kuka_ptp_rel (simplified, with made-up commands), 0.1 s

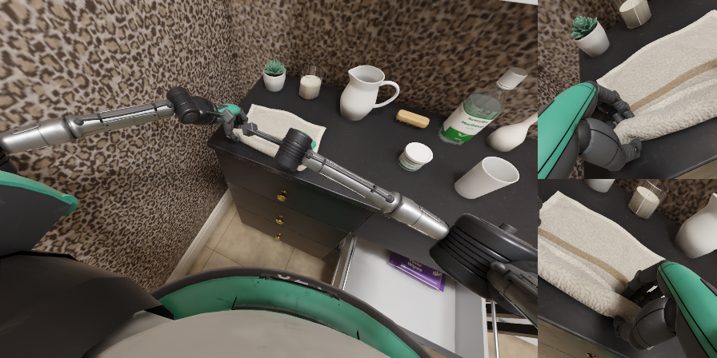R joints 47 15 -72 99 6 -85 86, 470 59 869, 10 14 -98, 98 -20 7, 26, tips 16 31 123, 21 69 125, 4 74 125, -12 71 122, -28 72 109. L joints 54 64 -72 103 52 -36 39, 521 227 869, 4 -18 -98, -97 21 -8, 28, tips 16 -29 123, 21 -71 125, 4 -74 124, -12 -70 122, -28 -71 109. Torso joints 310. Base. Head 14 55. Camera 95 17 1351, 50 14 -85, 24 -97 -1

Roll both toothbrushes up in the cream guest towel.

R: GRIP(6.9)
R: SET_thumb({thumb_x -0.1, thumb_y 1.1, thumb_z 0.0})
R: SET_middle({middle_x 0.0, middle_y -1.1, middle_z 0.0})
R: SET_ring({ring_x 0.0, ring_y -1.0, ring_z 0.0})
L: GRIP(21.0)
L: SET_thumb({thumb_x -0.1, thumb_y -3.0, thumb_z -1.0})
L: SET_index({index_x 0.0, index_y 2.1, index_z 0.2})
L: SET_middle({middle_x 0.0, middle_y 1.5, middle_z 0.0})
L: SET_ring({ring_x 0.0, ring_y 1.0, ring_z 0.1})
